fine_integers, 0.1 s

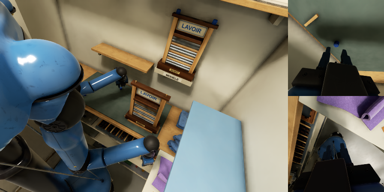R 320 -385 901, 0 0 -100, -58 -82 0, 26. L 607 149 952, 30 31 -90, -89 44 -14, 34. Base. Camera 39 -481 1696, 59 40 -70, 67 -73 15
32044,-38524,90134,-29930,9490,48,2629,60743,14880,95223,-14598,22783,1386,3385,0,0,0

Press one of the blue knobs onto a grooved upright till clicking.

32031,-38521,90157,-29927,9489,49,2629,61640,15776,93424,-13726,22627,3066,3385,8,5,0
